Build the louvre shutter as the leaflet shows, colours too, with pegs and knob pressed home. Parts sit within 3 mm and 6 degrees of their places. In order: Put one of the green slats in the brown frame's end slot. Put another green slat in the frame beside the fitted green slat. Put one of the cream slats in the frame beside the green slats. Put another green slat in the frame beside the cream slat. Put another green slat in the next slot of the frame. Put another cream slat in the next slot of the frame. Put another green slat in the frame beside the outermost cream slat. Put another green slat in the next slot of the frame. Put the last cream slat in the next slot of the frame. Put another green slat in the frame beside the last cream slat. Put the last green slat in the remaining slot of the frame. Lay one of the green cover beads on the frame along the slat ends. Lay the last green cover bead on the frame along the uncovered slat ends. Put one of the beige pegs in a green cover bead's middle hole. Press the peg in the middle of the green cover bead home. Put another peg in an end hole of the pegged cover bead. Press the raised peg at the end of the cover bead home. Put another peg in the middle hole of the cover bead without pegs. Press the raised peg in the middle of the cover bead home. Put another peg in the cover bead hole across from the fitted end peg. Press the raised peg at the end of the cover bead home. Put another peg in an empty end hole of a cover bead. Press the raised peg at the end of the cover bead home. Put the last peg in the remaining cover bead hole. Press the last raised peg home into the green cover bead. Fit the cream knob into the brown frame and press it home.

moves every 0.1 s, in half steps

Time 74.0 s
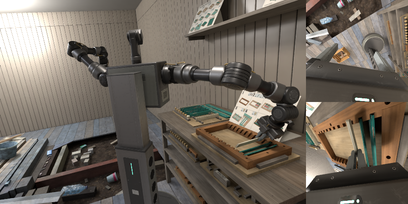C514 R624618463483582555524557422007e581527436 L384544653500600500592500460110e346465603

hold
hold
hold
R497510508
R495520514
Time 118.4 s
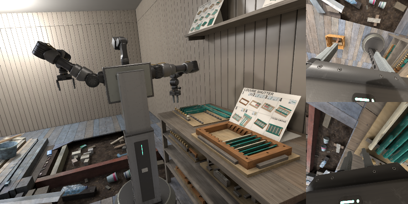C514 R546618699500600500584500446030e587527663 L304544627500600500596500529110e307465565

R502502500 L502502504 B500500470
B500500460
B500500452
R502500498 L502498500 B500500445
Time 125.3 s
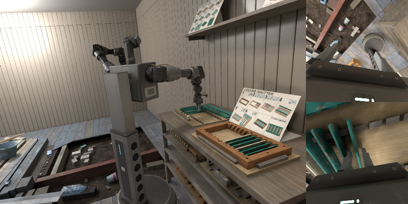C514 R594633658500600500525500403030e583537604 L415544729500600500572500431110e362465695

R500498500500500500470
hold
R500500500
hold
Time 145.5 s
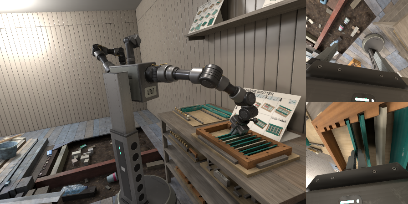C514 R609630509483582555524557422007e568530480 L415544729500600500572500431110e362465695

hold
hold
hold
R500500500500500500510
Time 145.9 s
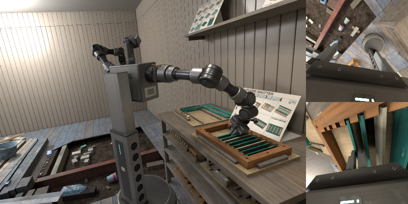C514 R609630509483582555524557422007e569530481 L415544729500600500572500431110e362465695

R500500500500500500506
hold
hold
R500494498
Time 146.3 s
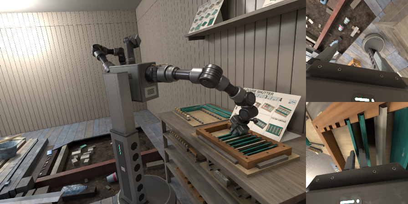C514 R609630509483582555524557422013e569530481 L415544729500600500572500431110e362465695

R503482492
R504468482
R507452473
R507444475
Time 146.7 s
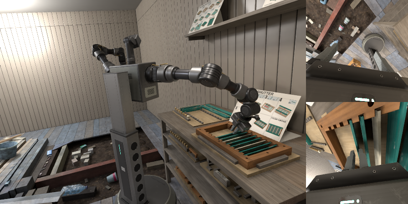C514 R610623506483582555524557422013e567528479 L415544729500600500572500431110e362465695

R503444492
R496454524498500500503
R490468559490500499500
R487482589480498496503
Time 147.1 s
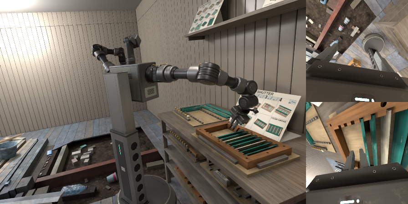C514 R609615512484584551524554419018e564526476 L415544729500600500572500431110e362465695

R485496607475498493500
R485504613471500491503e507508509
R486508615471500491500e528512525
R487508613471500489503
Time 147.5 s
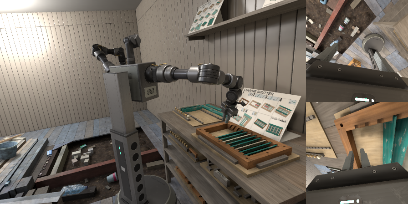C514 R606616533489593534528536411024e565527477 L415544729500600500572500431110e362465695

R487510613471500491500
R487508613471500491503
R487508613471500491500
R487506609471500491500
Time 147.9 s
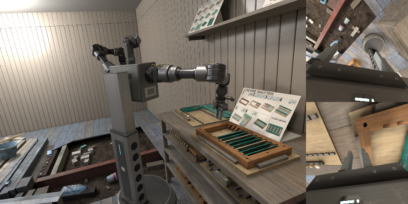C514 R604617555495599515529516406027e579528491 L415544729500600500572500431110e362465695

R488506603473500491500
R489504587477500494503
R492504560484500494500
R494502536490500497500
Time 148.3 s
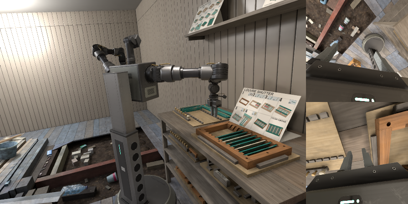C514 R602618570500600501530501404030e592529513 L415544729500600500572500431110e362465695

hold
hold
hold
hold
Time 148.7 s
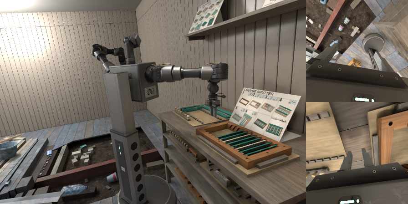C514 R601618571500600500530500404030e593529516 L415544729500600500572500431110e362465695

hold
B500500507
B500500521
R500500502 L498500500 B500500539
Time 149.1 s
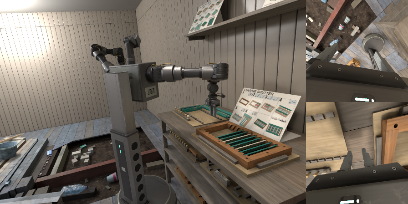C514 R602618577500600500533500406030e595529519 L410544727500600500575500434110e360465693

R498498504 B500500553
R497498506 L494502501 B500500563
B500500569
B500500569
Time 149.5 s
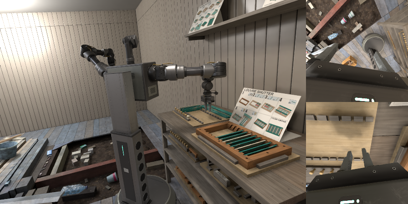C514 R600618607500600500550500414030e604529547 L383544718500600500586500449110e342465676

L498498498 B500500562
L500498498 B500500552
B500500540
L504500500 B500500522
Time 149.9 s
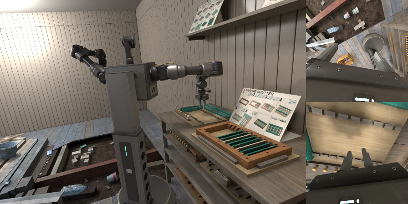C514 R595618628500600500562500421030e607529572 L364544708500600500592500461110e328465659

R502500498
R502500496 L504500500
L504498500
hold
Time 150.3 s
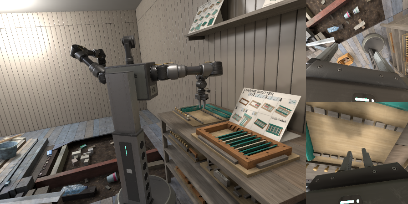C514 R595618628500600500562500422030e607529573 L365544708500600500592500462110e328465657

hold
hold
hold
hold
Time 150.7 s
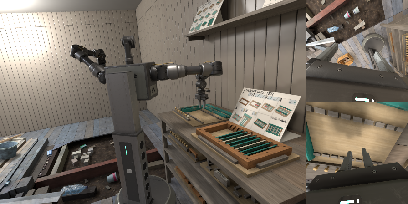C514 R595618628500600500562500422030e607529573 L364544708500600500592500462110e328465658

hold
R496500524500504500500
R491500551500506500500e499496550
R485500585500512500500e497488592
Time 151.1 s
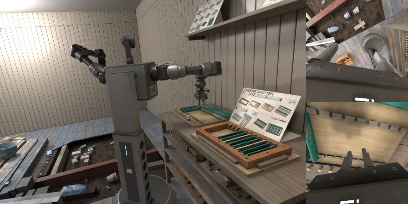C514 R594618634500600500560500420030e607529578 L365544708500600500592500462110e328465658

R483500607500516500500e491480614
R482500623500522500500e481484625
R482500623500524500500e474492622
R482500623500526500500e464490621
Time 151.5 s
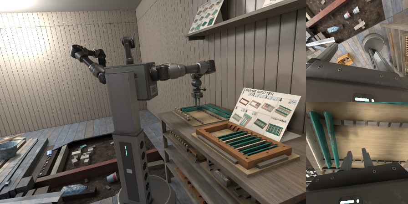C514 R591619657499600499547500412030e604527600 L364544708500600500592500462110e328465658

R482498623500526500500e458486620
R482498623502526498500e448494613
R480498623502524498500e443502609
R480502619500522498500
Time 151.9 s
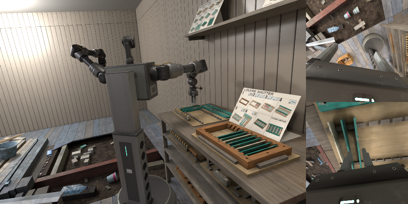C514 R587618678499600500534500406030e594525622 L364544708500600500592500461110e328465658

R483508611500518500500
R487520587500512500500
R492530558502508500500
R497532526
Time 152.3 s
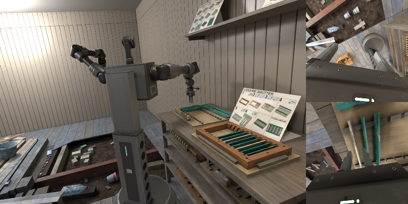C514 R584621695499600499525499403030e582529639 L364544708500600500592500462110e328465658

R499526508
R502516500
R500510500
hold
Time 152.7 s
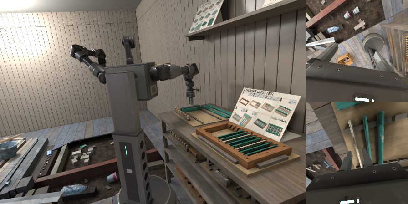C514 R584625697499600500524500403030e580532641 L365544708500600500592500462110e328465658

hold
hold
hold
R500516498
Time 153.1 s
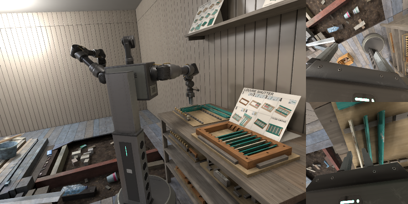C514 R584625697499600500524500403030e580532641 L364544708500600500592500462110e328465658

R500534498
R498540500
R500532500500500498500
R500518500
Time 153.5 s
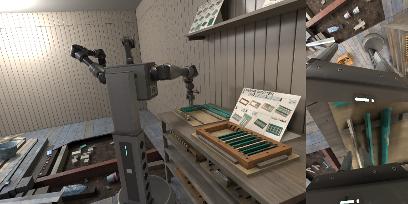C514 R584632697500600500524500403030e579536641 L364544708500600500592500462110e328465658

hold
hold
R500500500500500500470
R500500500
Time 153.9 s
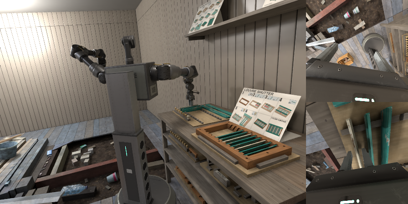C514 R584633696500600500524500403030e579537641 L364544708500600500592500462110e328465658

hold
hold
hold
hold
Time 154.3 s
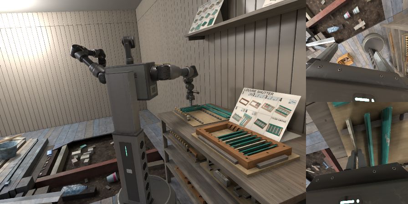C514 R584633696500600500524500403007e578537642 L364544708500600500592500462110e328465658

R500494500
R500476500
R500450500
R500426498
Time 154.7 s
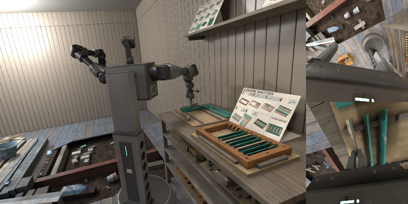C514 R584627697500600500524500403007e580534641 L365544708500600500592500462110e328465658

R501414490
R503432472502500502500
R507458450
R512482419504500502500e567480414
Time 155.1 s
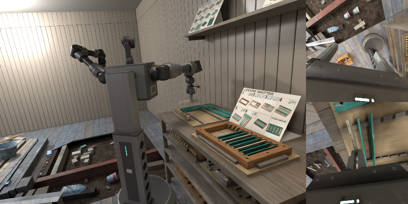C514 R585615690500600501524501403007e586526634 L364544708500600500592500462110e328465658

R516492397506500503500e575486391
R516500381508498503500e573496373
R516500377508498503500e564502368
R516500377508498503500e554502365
